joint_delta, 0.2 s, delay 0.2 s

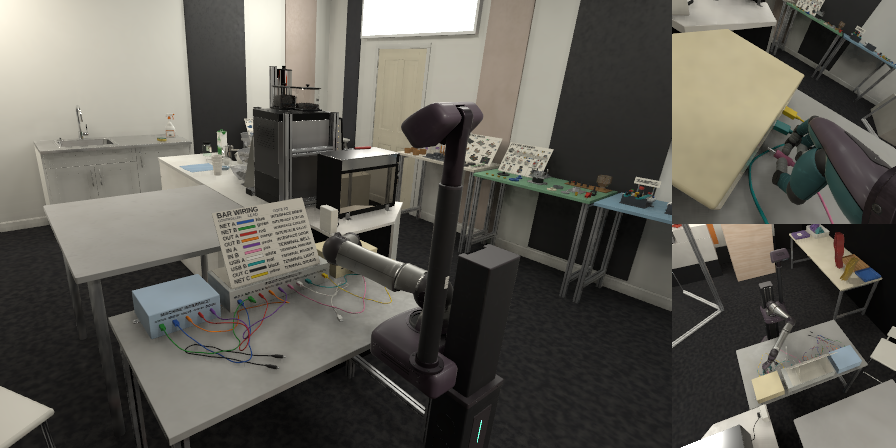R joints -16 84 -69 68 57 37 52, 691 -261 34, 23 2 -97, 9 -100 0, 0, tips 20 36 107, 19 55 108, 6 45 63, -10 43 56, -22 42 51. Torso joints 704. Base. Camera -608 924 901, 73 -59 -34, -62 -79 4

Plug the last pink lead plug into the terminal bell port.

R519526468435492559527500t502523484i506479483m500500500r500500500l500500500 T501 B500500500
